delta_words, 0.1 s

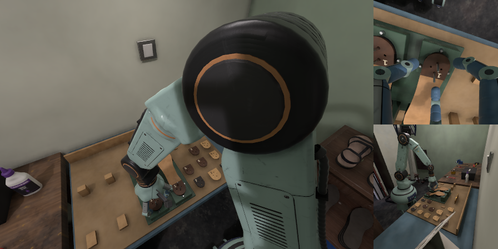R -120 596 235, 0 100 -1, -95 0 -32, 64, tips 0 -40 146, 36 20 146, -34 20 146. Base. Camera 676, 0 68 73, 100 0 0

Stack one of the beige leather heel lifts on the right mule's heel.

R right 22 up 22 away 12 cw 2 open 1t500500500i500500500m500500500 B500500500
